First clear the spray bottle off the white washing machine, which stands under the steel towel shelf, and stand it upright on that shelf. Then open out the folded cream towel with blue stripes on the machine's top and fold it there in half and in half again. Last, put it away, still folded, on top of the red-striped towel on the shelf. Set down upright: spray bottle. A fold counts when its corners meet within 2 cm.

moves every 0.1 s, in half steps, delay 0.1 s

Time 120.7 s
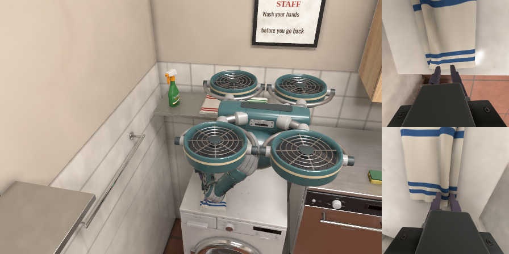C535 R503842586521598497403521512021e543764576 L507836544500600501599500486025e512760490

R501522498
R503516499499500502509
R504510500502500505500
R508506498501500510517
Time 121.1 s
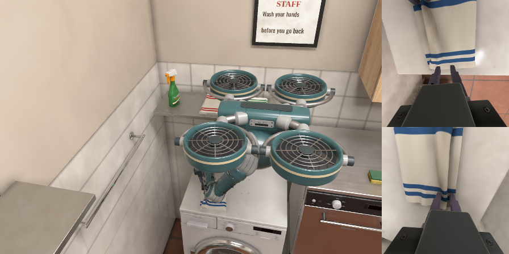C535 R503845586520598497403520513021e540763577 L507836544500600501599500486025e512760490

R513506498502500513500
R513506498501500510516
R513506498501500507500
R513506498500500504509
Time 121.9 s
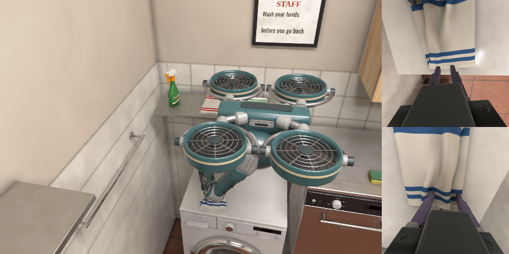C535 R506845585509600499401509513054e552767574 L507836544500600501599500486025e512760490

hold
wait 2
R510494499
R510482499499500497495
R505474498
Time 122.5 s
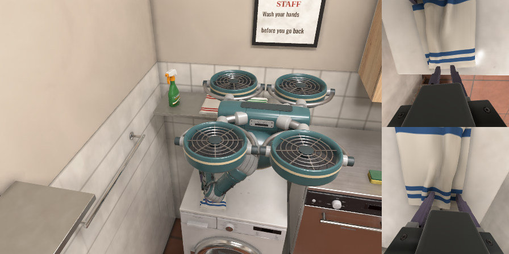C535 R507845585509600498401509513054e552767574 L507836544500600501599500486025e512760490

R502472501500500500477
R511476508502500505500
R522478519502500513478
R525484521502500513500
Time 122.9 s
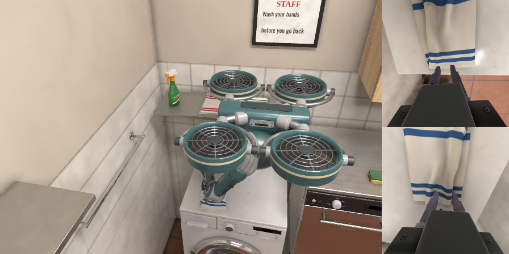C535 R509839586507600499401507513029e556768573 L507836544500600501599500486025e512760490

R520490518501500510500
hold
hold
R500500500
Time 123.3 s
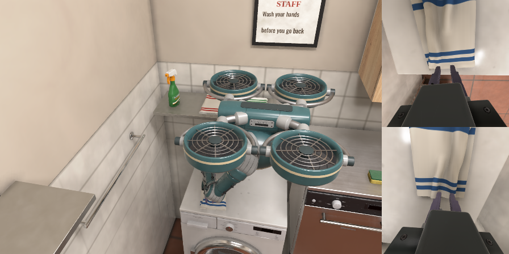C535 R512838589501600500401501513021e564768573 L507836544500600501599500486025e512760490

R500500500500500500500
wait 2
R496516507
R492532514
R492538514
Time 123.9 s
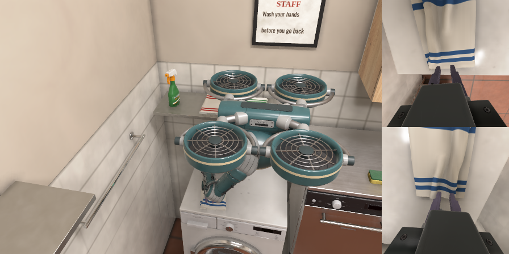C535 R511839590501600500401501513021e563768574 L507836544500600501599500486025e512760490

R495532509
R499526502
R497518501
hold
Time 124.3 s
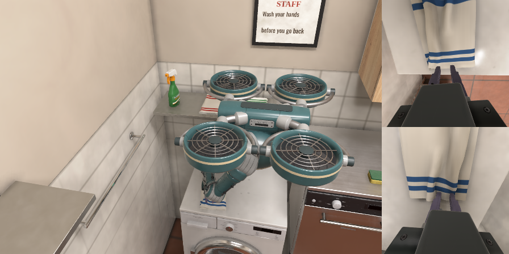C535 R511845591501600500401501513021e561768576 L507836544500600501599500486025e512760490

R500506500499500502490
R501506498500500500490
R501506498500500500490
hold
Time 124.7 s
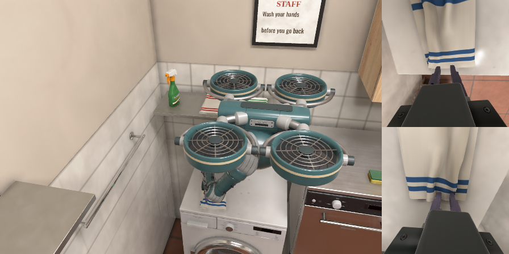C535 R510845591500600500401500513012e560768576 L507836544500600501599500486025e512760490

hold
hold
R505508498500500500494
R505508498500500500494e499500493
R505508498500500500494
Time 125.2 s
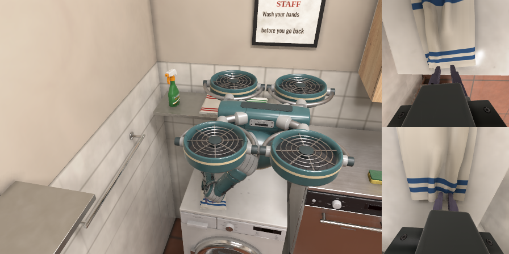C535 R510846591500600500401500513012e560768576 L507836544500600501599500486025e512760490

hold
hold
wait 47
R505500496
R505490496
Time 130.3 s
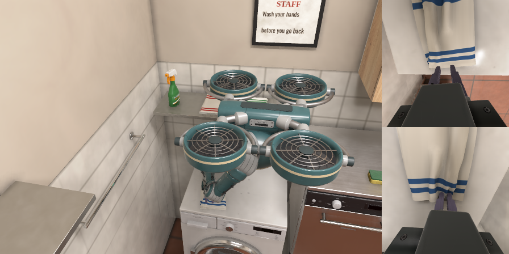C535 R510845591499600500401500513007e561768575 L507836544500600501599500486025e512760490

R502476496
R499466497
R497468496
R499476497
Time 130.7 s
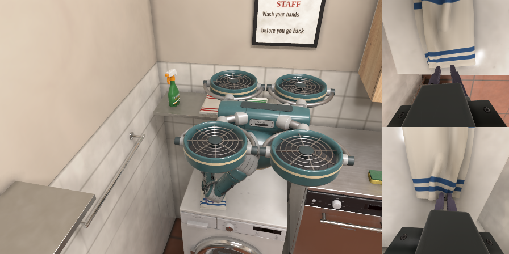C535 R510840591500600500401500513007e562768574 L507836544500600501599500486025e512760490

R498486499
hold
hold
hold
R502510501
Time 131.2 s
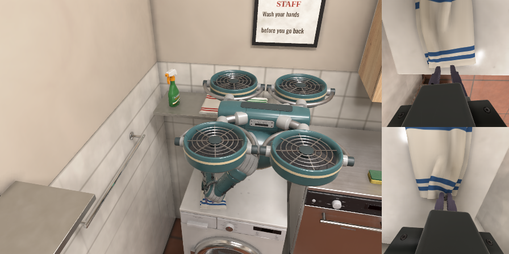C535 R510838590500600500401500513007e562768574 L507836544500600501599500486025e512760490

R503522504
R503532504
R503536504
R504530502
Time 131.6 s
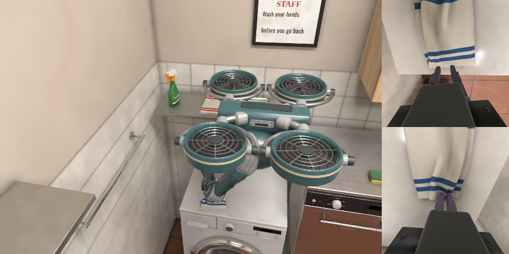C535 R510842591500600500401500513007e561768575 L507836544500600501599500486025e512760490

R502518501500500500506
R500508500
R500506500
hold
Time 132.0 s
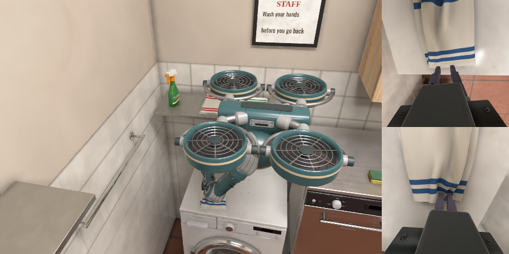C535 R510845591500600499401500513007e561768575 L507836544500600501599500486025e512760490

hold
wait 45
R503504499500500500510
hold
hold
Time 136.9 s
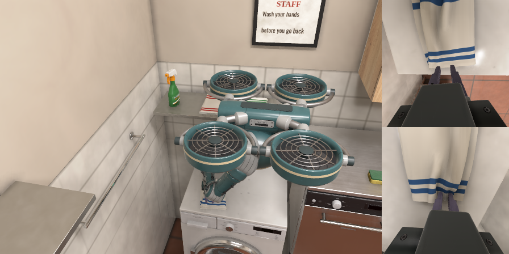C535 R510845591500600500401500513013e561768575 L507836544500600501599500486025e512760490

hold
hold
hold
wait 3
R503498499
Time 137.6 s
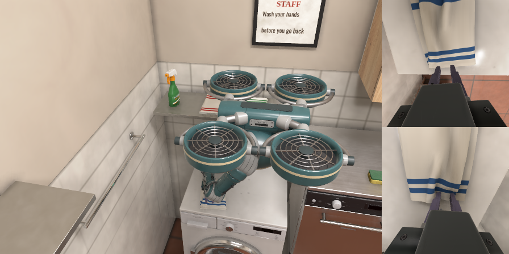C535 R510845591500600500401500513023e561768575 L507836544500600501599500486025e512760490

R503490499
R503482499
R501476498501500498510
R506468497
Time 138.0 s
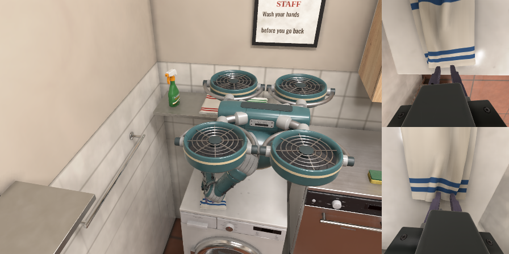C535 R510842591500600500401500513023e562768575 L507836544500600501599500486025e512760490

R514464492500500500522
R519470490e520500484
R517482489
R510492494
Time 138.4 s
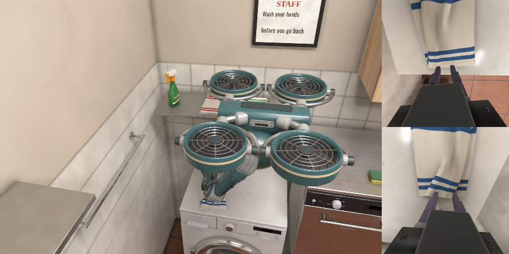C535 R513836590500600500401500513045e566768572 L507836544500600501599500486025e512760490

hold
hold
R511504497501500503515
R522508494502500505500
R523520492500500504500
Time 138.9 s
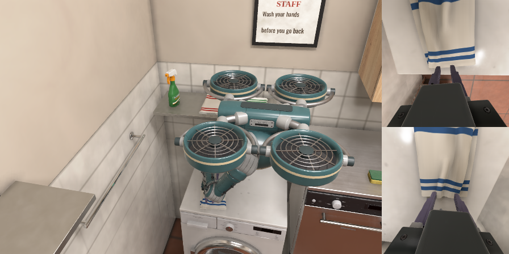C535 R514836589499600500401499513045e567768572 L507836544500600501599500486025e512760490

R512530495500500504500
R505534498
R503534499
R500528500
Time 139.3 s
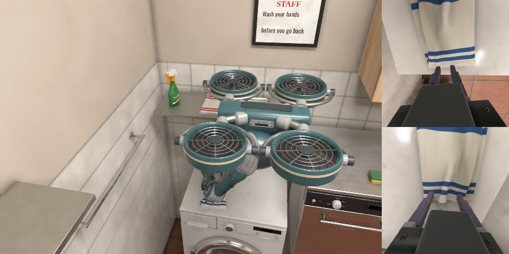C535 R518842588496600500401496513060e571768571 L507836544500600501599500486025e512760490

R497522501500500500507
R497512501
R496506500499500497507
R493504501
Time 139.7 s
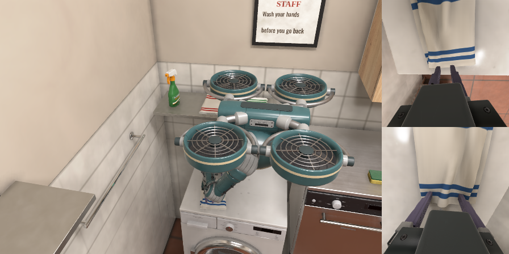C535 R517845588497600500401497513071e569768572 L507836544500600501599500486025e512760490

R493506501500500500507
R491504500
R494504499
hold
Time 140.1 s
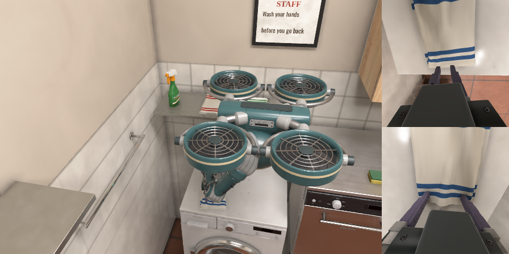C535 R516845588498600500401498513080e567768573 L507836544500600501599500486025e512760490

R496504500
hold
hold
R498494499
R498486499500500500493
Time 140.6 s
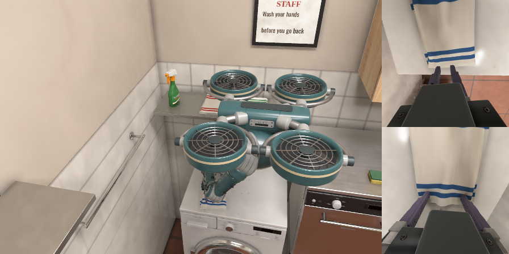C535 R515845588498600500401498513080e567768573 L507836544500600501599500486025e512760490

R498480499
R496478498499500497490
R495472497
R492466498499500497465
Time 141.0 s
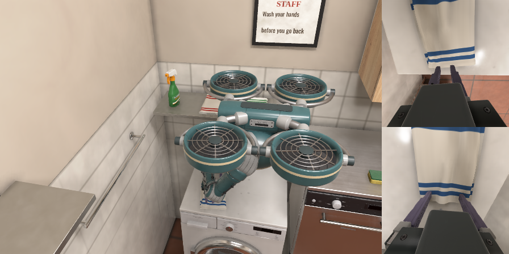C535 R515840588499600500401499513070e567768572 L507836544500600501599500486025e512760490

R494470499499500497500e492500493
R496478498
R499488497
hold
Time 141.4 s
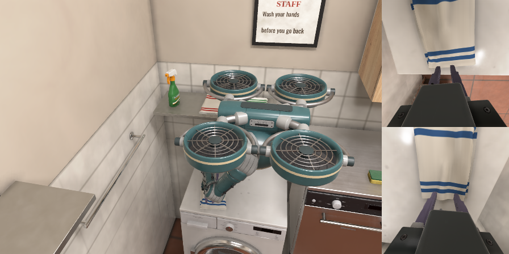C535 R514836588500600499401500513039e566768571 L507836544500600501599500486025e512760490

R500500500
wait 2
R499500493500506500500 L487490491502506501500
R497500485500516500500 L470480479505512503500
R497502473500528500500 L451466464508520502500
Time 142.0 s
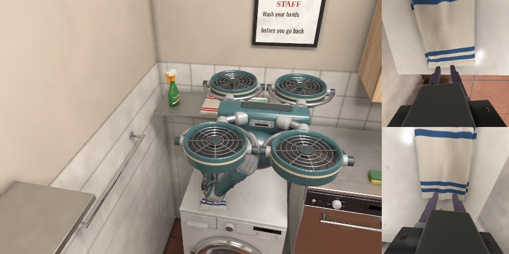C535 R514835587500600499401500516036e566768570 L506835543500600502599500484025e510759487

R496502466500536500500 L440458456510526503500
R496502461500540500500e499496477 L432452449511530504500e453464424
R496502461500540500500e500498487 L432452449513532505500
R497502464501540498500e503498495 L432452449512532502500
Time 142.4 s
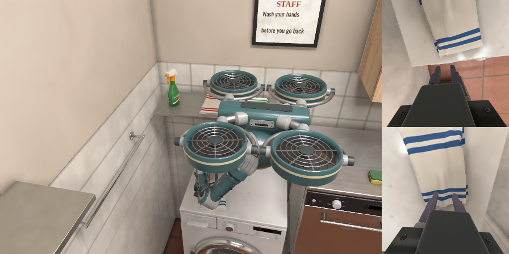C535 R513836580500600499408500540036e566767565 L494826533498600509594505467025e502753472

R496502461500540500500e502500496 L436452451512530502500
R496502461500542500500e503500499 L445460459510524503500
R496502461500542500500e502500501 L461472472508518502500
R497502464500540500500e498498495 L478484486
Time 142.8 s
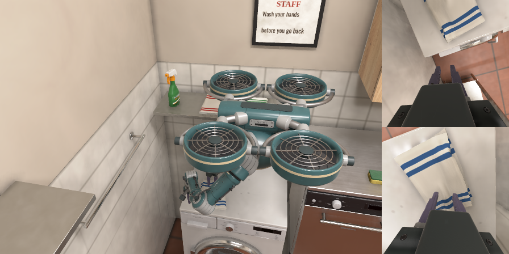C535 R512836573500600500421500561036e566767565 L483818525498599517587510451025e499747463

R495502463500540500500e498498492
R496502461498540499500e498500492
R496502461498540499500e496500498
R496502461500542500500e497500501
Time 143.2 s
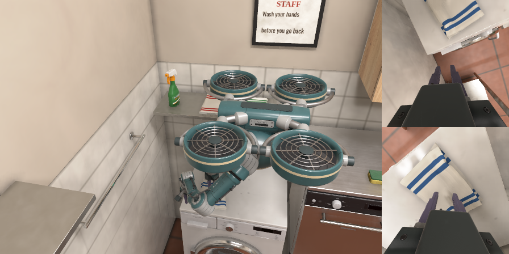C535 R512837565500600500444500583036e566767563 L480816523499598519585511448025e498745460

R496502461500542500500e496500503
R496500461500542500500e495500502
R495500463500540500500e493500501
R495502463500540500500e491500500
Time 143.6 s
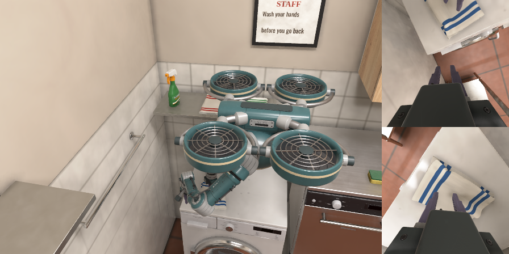C535 R511837557500600500470500595036e565767563 L480816523499598518585511448025e498745460

R496504461498540499500e492498493
R496502461497540501500e491498491
R497504464499538502500e491498495
R497512471500532500500e487500502
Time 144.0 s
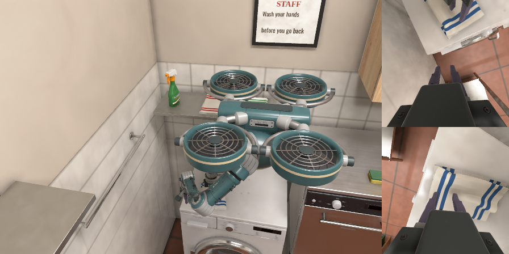C535 R510837550500600500497500600036e563767562 L480816523499598518585511448025e498745460

R497522480500522500500e484502509
R499532490e483502514
R501536498e486502513
R502530501
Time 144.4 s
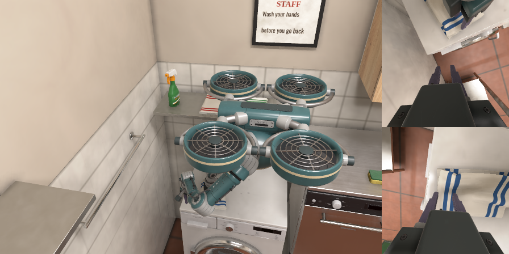C535 R510842546500600500510500600036e560767564 L480816523499598518585511448025e498745460

R500522500
hold
R500506500
R500506500500500500490
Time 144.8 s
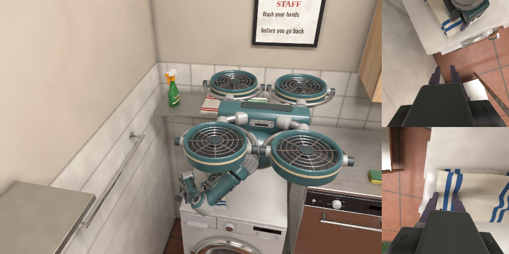C535 R510846546500600500510500600036e559767564 L480816523499598518585511448025e498745460

R500504500500500500490
R500504500500500500490
hold
R503504499498500499492
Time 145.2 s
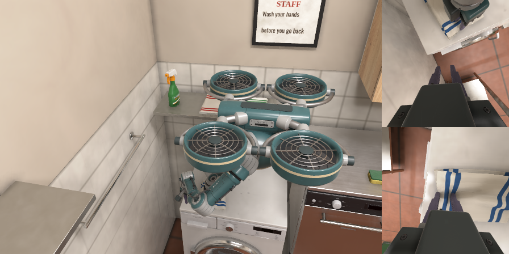C535 R510846546500600500510500599027e559767564 L480816523499598518585511448025e498745460

hold
hold
L501500498
R504506502500500500490
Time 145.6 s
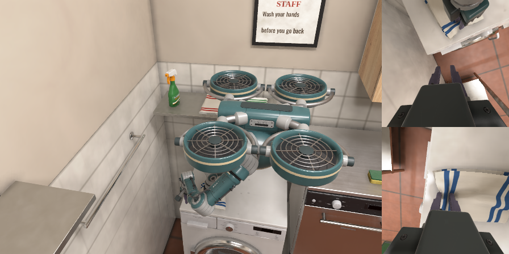C535 R510846546500600499510501599020e559767564 L480816523499598518585511448025e498745460

R504506502500500500490
R503504499500500500494
R503504499501500498494
hold
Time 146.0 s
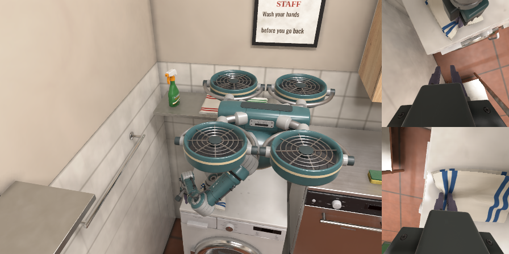C535 R510846546500600500510500599009e559767564 L480816523499598519585511448025e498745460

hold
R503490504
R503472511
R504450523
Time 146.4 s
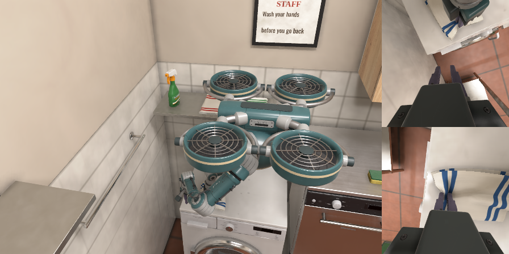C535 R510843547500600500510500599008e560767565 L480816523499598518585511448025e498745460

R505432532499500497500
R506428544499500493500
R507432554499500490500
R507450554499500490500
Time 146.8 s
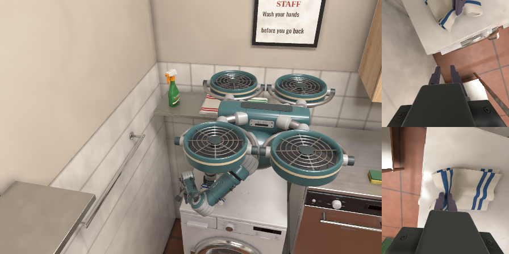C535 R511831554503600499510500599008e563768567 L480816523499598519585511448025e498745460

R505468546499500493500
R503484529
hold
hold
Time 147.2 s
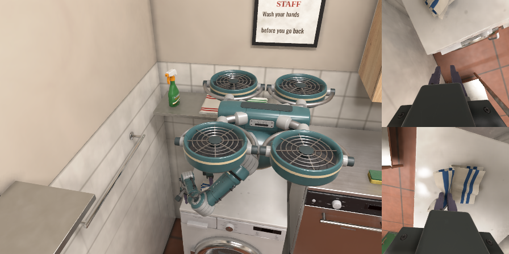C535 R511825561507600499510501599008e562768571 L480816523499598519585511448025e498745460

hold
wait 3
R500504512
R499512527
R498522545
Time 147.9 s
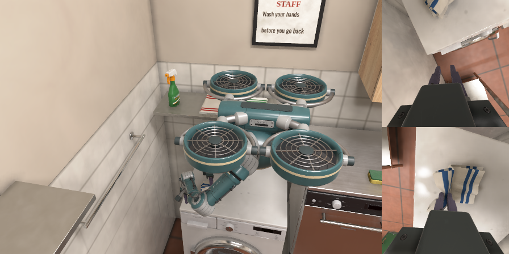C535 R511826562507600499510500599008e562768572 L480816523499598518585511448025e498745460

R499528552
R502534554
R503534545
R503530531
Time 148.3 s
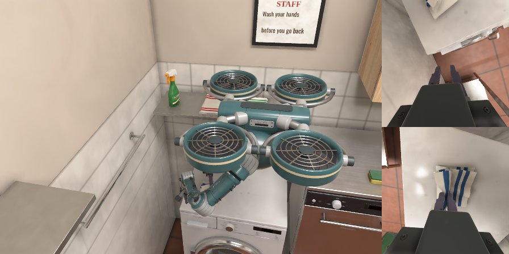C535 R511831571507600499510500599008e562768577 L480816523499598519585511448025e498745460

R502524522500500500516
R502516513
R499508506500500500530
R499504502
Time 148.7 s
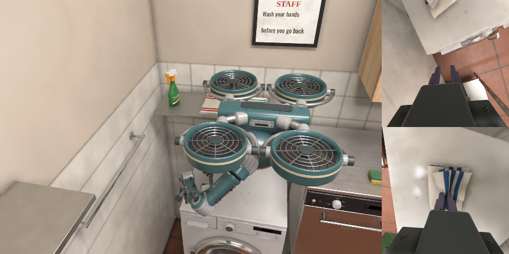C535 R512836576507600499510501599017e562768580 L480816523499598518585511448025e498745460

R499504502500500500523
R501506503
R501508503502500501500
R501510507507498499500
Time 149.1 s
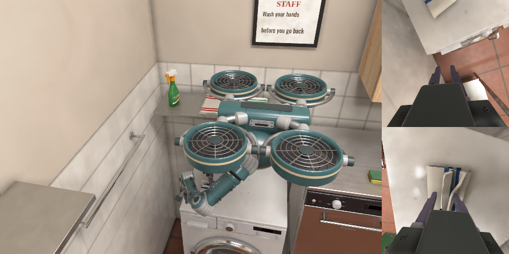C535 R512837577507600499510501599044e562768580 L480816523499598518585511448025e498745460

R502510513514498499496
R501510523522498498500
R504508534527498497488
R505506546531498497500
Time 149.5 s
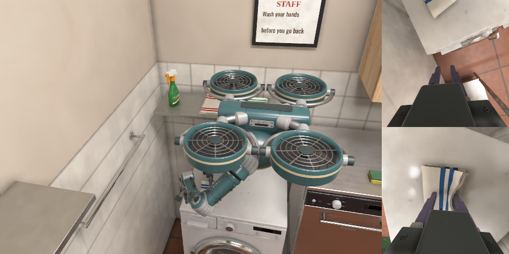C535 R512839580508599507509492599044e561768579 L480816523499598518585511448025e498745460

R507502549531498497481
R506496542
R503486531
R500466512496500500500
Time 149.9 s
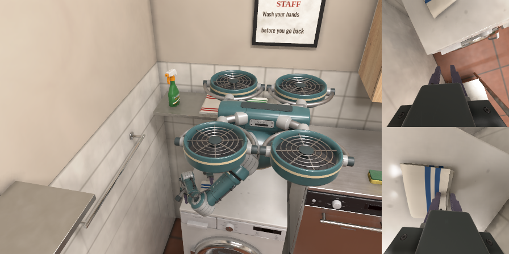C535 R513839589510596526508473596024e561768581 L480816523499598518585511448025e498745460

R499452493490500501500
R499462490
R502486496496502500500
R501498498
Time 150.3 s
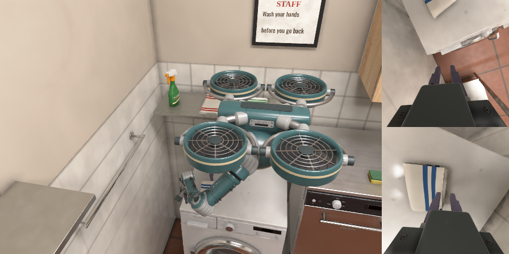C535 R513832589508597522508478597024e563768582 L480816523499598519585511448025e498745460

hold
hold
hold
R499502497500506500503
R499502493499514502506
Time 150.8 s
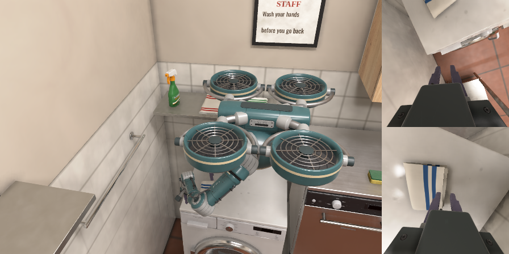C535 R513832589509597521509478597024e563768582 L480816523499598518585511448025e498745460

R500502488498526504500
R501504485497534505508
R501504482499538506500
R501504482499538506505
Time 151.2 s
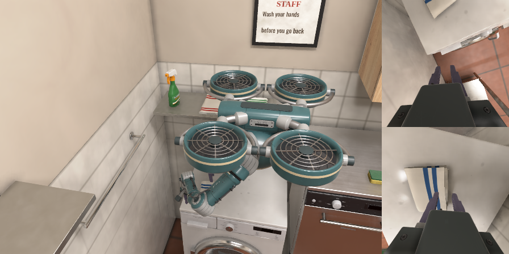C535 R513832587510598518524480595034e562768579 L480816523499598518585511448025e498745460

R500504484499538506500
R500504484497536505504
R501504482497536505500
R500504484497538505504
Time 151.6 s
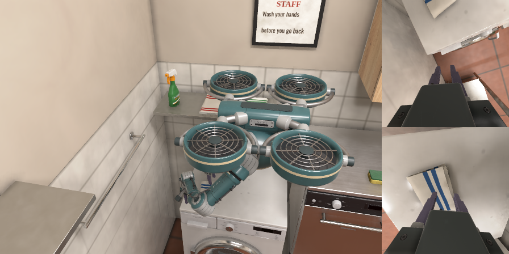C535 R513833583510599514551483584043e562768573 L480816523499598518585511448025e498745460

R501504482497538505500
R500504484499538506505
R500504484499536506500
R498502483497536505504
